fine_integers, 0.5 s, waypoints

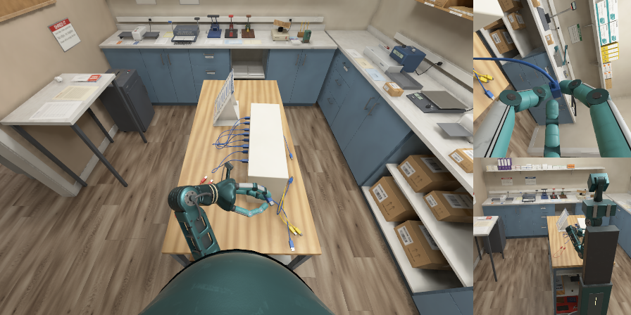R 380 -84 306, -4 -98 -18, -76 -9 64, 15, tips 0 -9 152, 16 10 155, -17 10 152. Base. Head 0 50. Camera 107 0 830, 64 0 -77, 0 -100 0
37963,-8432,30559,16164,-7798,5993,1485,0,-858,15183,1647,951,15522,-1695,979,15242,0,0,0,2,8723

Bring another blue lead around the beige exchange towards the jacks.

38775,-7435,33388,15823,-6419,6760,42,0,-339,14954,544,265,15018,-1684,976,15246,-2,0,-1,8,8723
